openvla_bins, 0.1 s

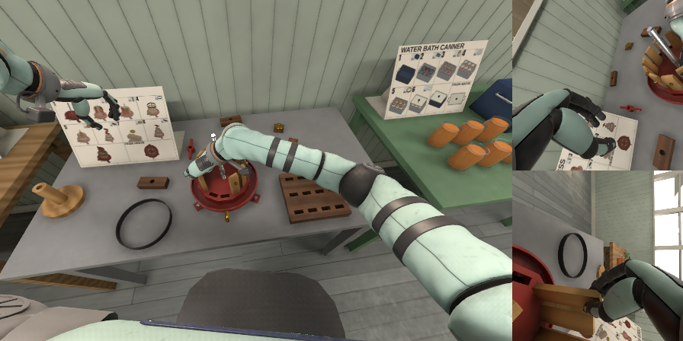R -179 4 569, -36 12 92, -81 44 -37, 7, tips 12 30 104, 20 49 105, 5 49 105. L -352 -118 433, -18 51 84, -44 72 -53, 27, tips 13 -20 104, 20 -59 105, 5 -59 105. Base. Camera 645, 0 -59 -81

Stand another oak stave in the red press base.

128 130 131 128 128 128 0 128 128 128 128 128 128 128 128 128 128 128 128 128 128 128 83 128 128 128 128 128 128 128 128 128 128 128 128
